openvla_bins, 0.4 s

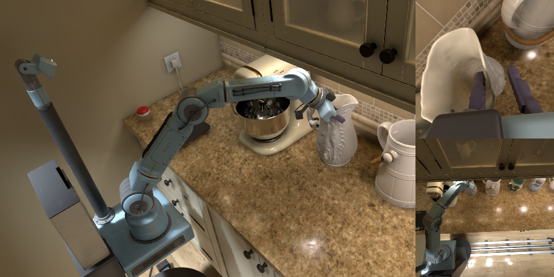R 427 -85 1296, 81 44 39, 2 64 -76, 32. Base. Camera 1036, -20 -77 -61

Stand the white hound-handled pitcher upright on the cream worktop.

116 117 120 129 142 113 115 128 128 128
